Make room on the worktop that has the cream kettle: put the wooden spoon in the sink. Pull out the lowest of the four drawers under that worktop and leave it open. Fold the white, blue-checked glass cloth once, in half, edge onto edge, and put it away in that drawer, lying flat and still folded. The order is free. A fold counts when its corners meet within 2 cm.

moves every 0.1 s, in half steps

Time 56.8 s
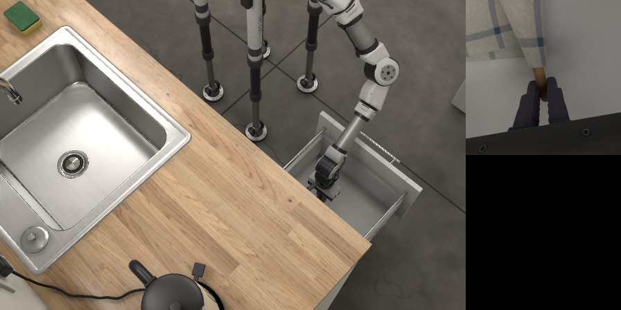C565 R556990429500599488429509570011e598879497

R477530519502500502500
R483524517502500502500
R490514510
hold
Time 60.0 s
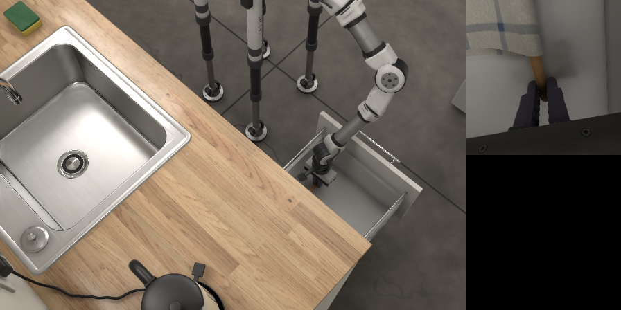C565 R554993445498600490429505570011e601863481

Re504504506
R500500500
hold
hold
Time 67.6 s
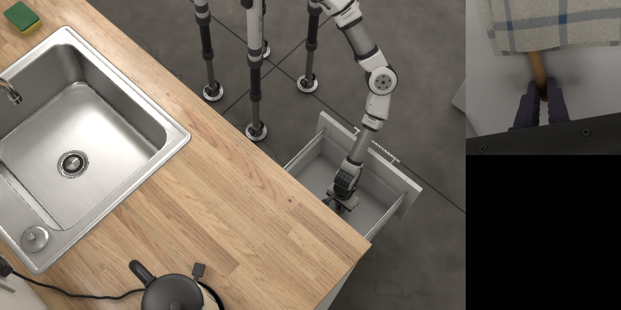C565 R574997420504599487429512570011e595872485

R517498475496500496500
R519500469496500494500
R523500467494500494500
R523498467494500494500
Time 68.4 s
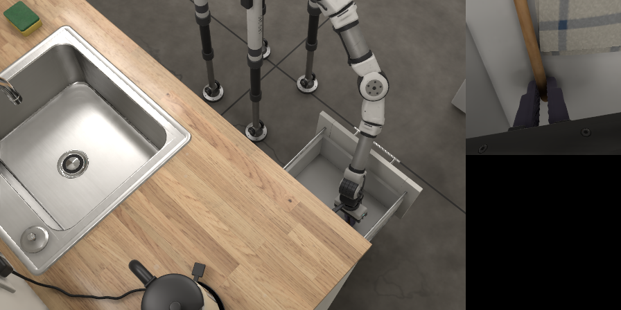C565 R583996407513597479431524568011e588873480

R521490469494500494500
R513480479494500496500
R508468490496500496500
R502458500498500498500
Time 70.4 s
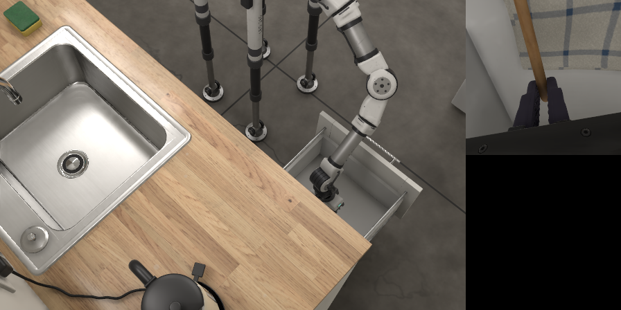C565 R561980413521597486431525568011e593863474

R453518524504498498500
R461520522
R480522511
R498522496
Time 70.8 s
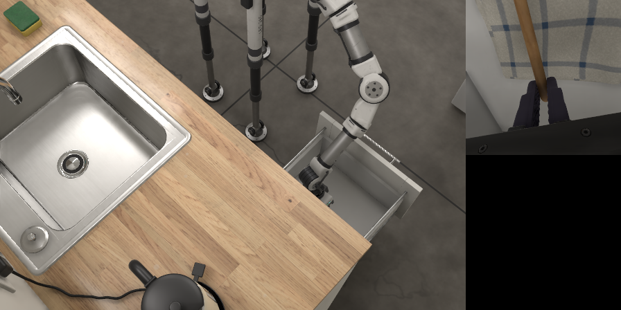C565 R555984416522597487431525568011e588866473

R511520487
R513518485
R513514485500500500500
R513510485
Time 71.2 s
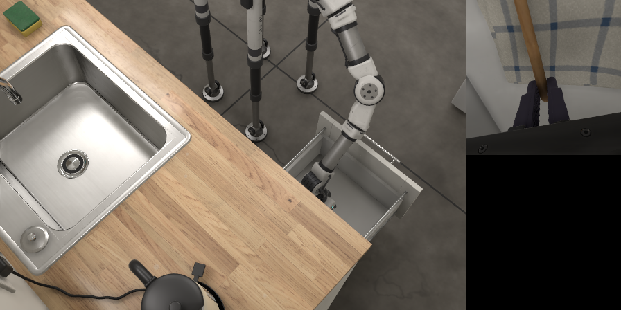C565 R557988413522597488431525568011e584868473

R515504485
R515500485
R513488485
R511478487
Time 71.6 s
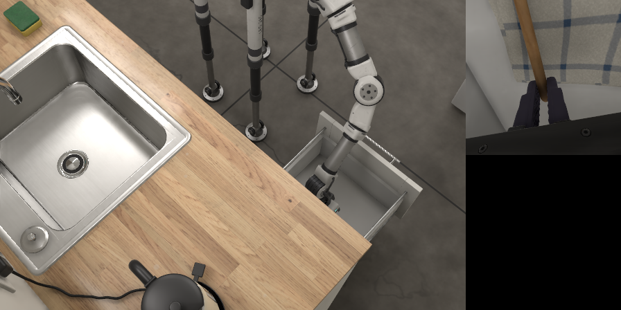C565 R560986411522597487431525568011e584868473

R514468495498500502500
R516464503496502502500
R518456511494502504500
R519452517494502506500
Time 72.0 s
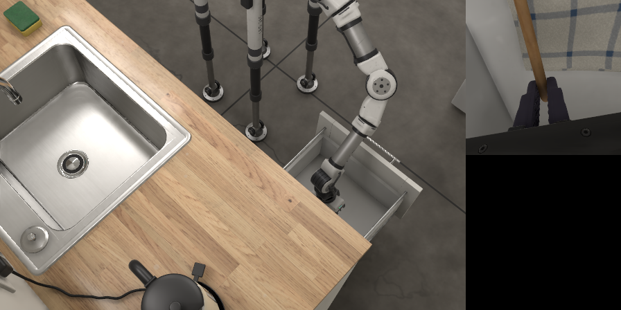C565 R563978412520597484431525568011e592863474

R519458517494502506500
R513468513494502504500
R506484510
hold
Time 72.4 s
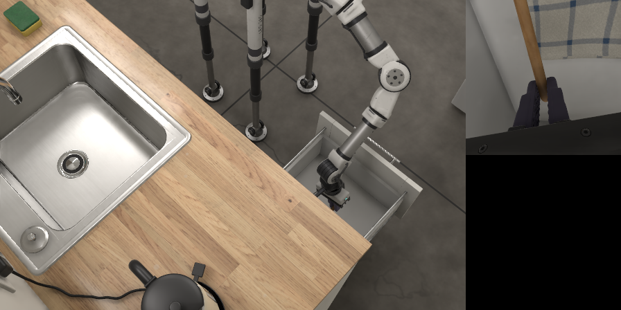C565 R566973414517597481431526568011e601858478

R500500500
hold
hold
R500500500
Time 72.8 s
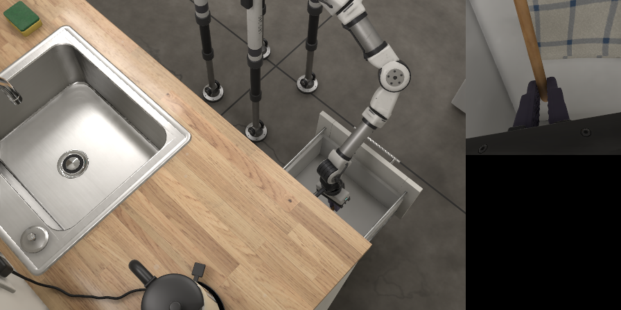C565 R566973414517597481431526568011e601858478

R502484508498500502500
R503454522496500504500
R505426534496502504500
R510410544496502506500
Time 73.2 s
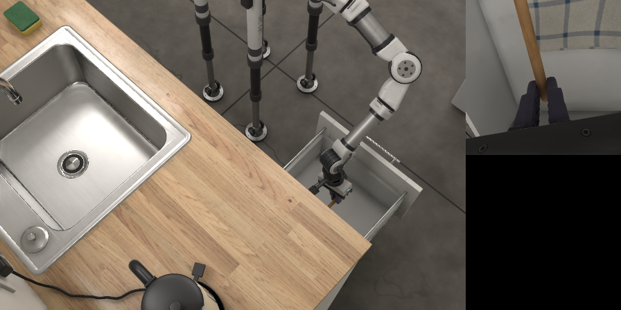C565 R566962419515597479431526568011e608853482

R516404549
R522402551500500504500
R526404553502500504500
R530404555502500504500
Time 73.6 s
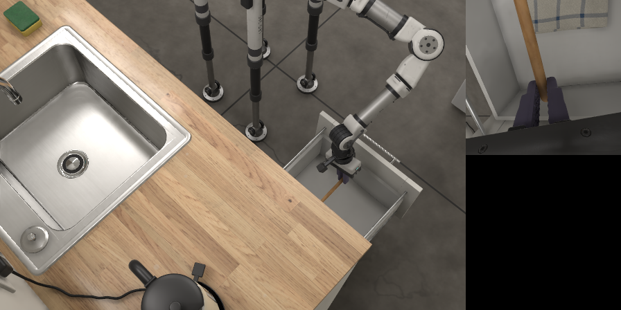C565 R571942430512597478431524568011e622839491

R528402551504500504500
R524400547504500504500
R518396537e528414541
R511392528502500502500
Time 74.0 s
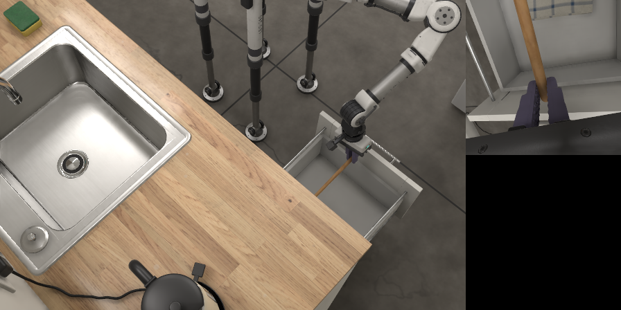C565 R576920439510597480430521569011e630822502

R503388516502500502500
R496386510
R492386508502500502500
R492386506
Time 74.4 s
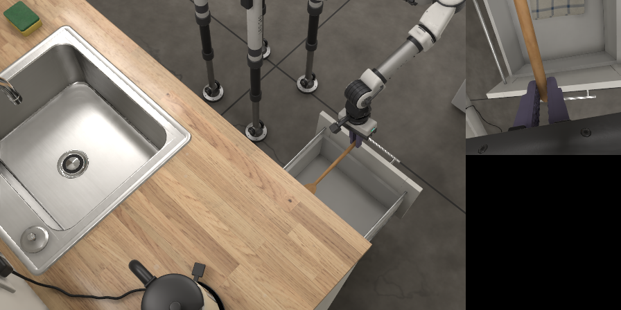C565 R575897442509598481430520569011e632805508

R492388504502500502500
R492388504
R494386506
R492386506e497460532
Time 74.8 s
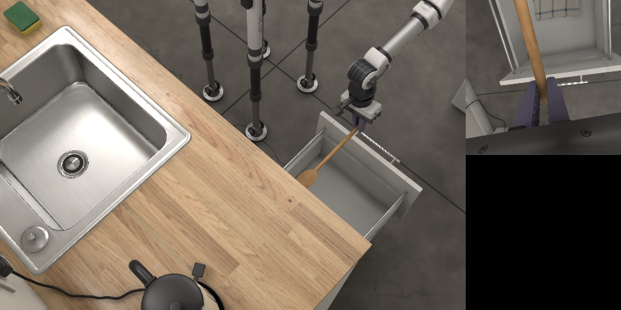C565 R574873443509598481430519569011e630790514

R492388506502500502500e503484530
R492388504e501486524
R492390504e503498514
R494396504e500496508
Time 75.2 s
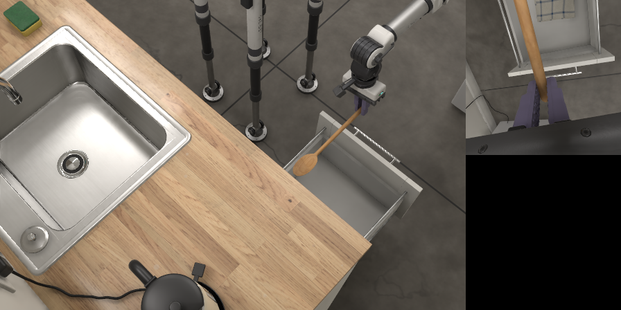C565 R572850444508598482430518569011e631787520

R496414504502498502500
R496438502
R498464500
hold
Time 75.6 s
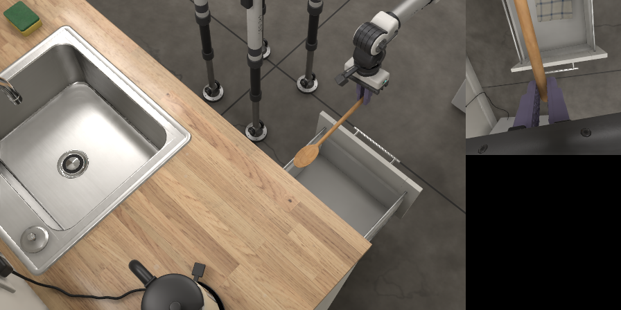C565 R572839445507598483429517569011e630784521

hold
hold
R500496500
R500484500e500488500
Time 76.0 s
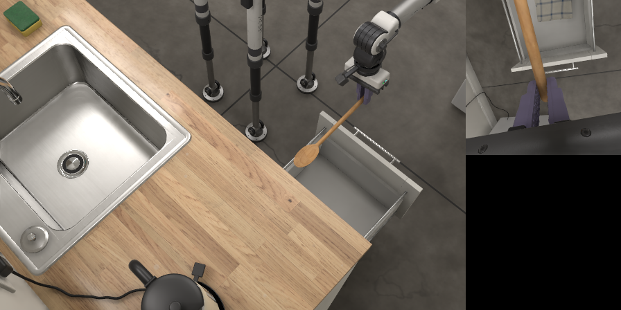C565 R572838445507598483429517569011e630784521

R500468500e500470500
R498454498e500456500
R500446500e498452502
R500450500e500456502
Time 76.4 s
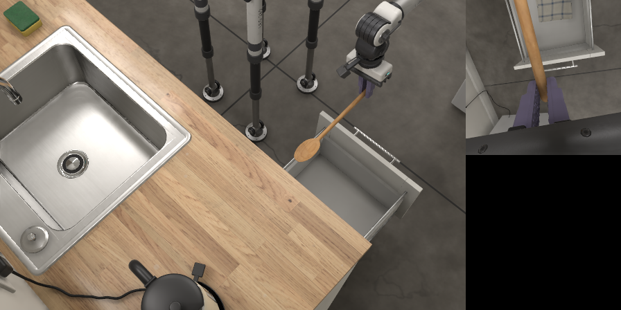C565 R572828445507598483429517569011e629776521

R500454500e500458502
R500462500e500462500
R500462500e500462500
R500464500e502462500
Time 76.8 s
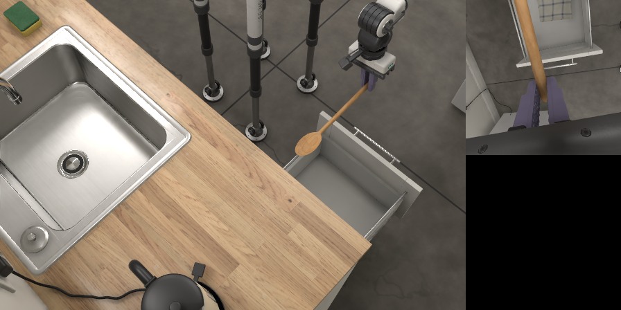C565 R572820445507598483429517569011e629768521

R500460500e502458500
R500464500e502460500
R500476500e502470500
hold
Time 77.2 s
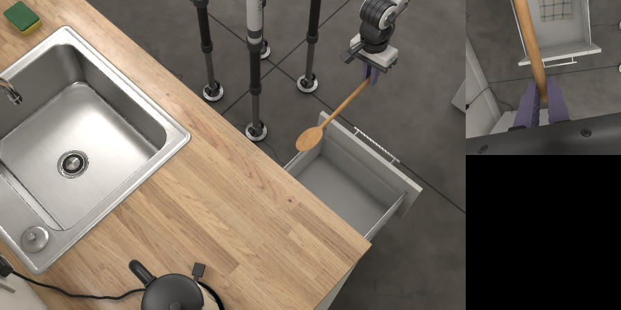C565 R572814445507598483429517569011e630760521

hold
hold
hold
hold
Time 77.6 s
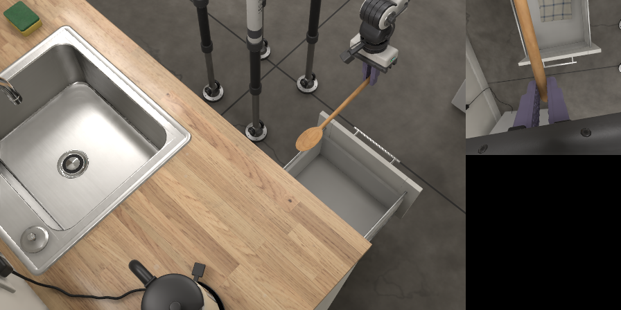C565 R572814445507598483429517569011e630759521

R482476511500506502500e498502494
R461450520500510502500e499512480
R437436521500514502500e490500462
R420438511500518502500
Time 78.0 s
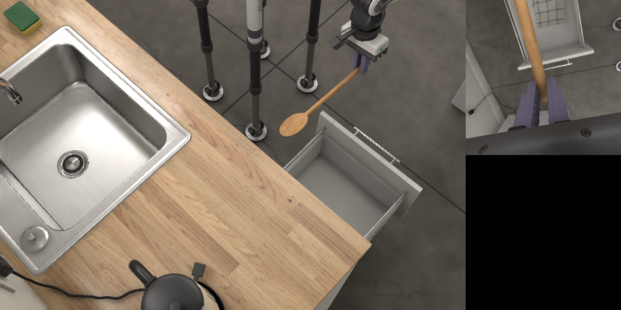C565 R562804448505598483435516574011e629760517

R406452496498522502500
R397470480496522500500e460486410
R396488466494522500500e455508392
R396498458492522500500e448504398
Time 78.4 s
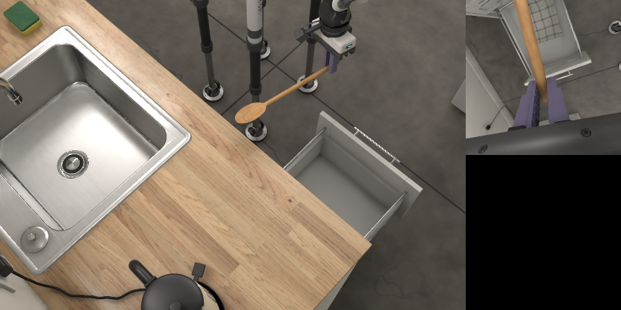C565 R541799444502598480448518583011e621757499

R396500456490524500500e440494408
R394498459490524500500e434512403
R396498456492522500500e430516407
R396502456492522500500e425506421
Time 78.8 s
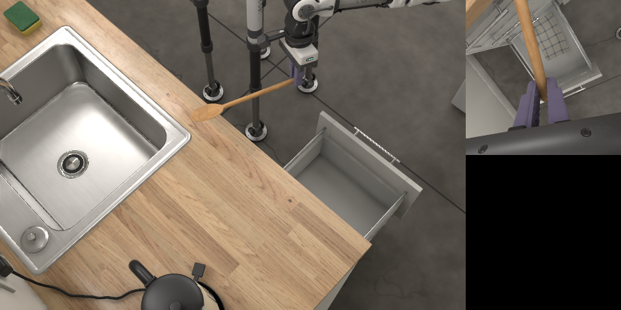C565 R519798435499597474462523589011e607758479

R396500458490522500500e421492435
R394498459490522500500e419492441
R396498458490524500500e417512438
R394500459492524500500e415528438
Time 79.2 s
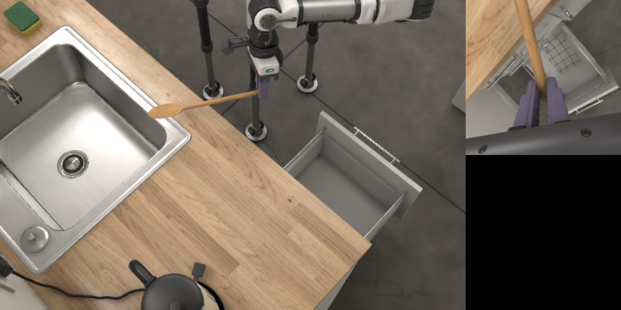C565 R497798427495595469477529593011e590758466

R394502463492522500500e412520448
R392502465492522500500e410508460
R392500467490522500500e411502468
R393502469490522500500e409504472
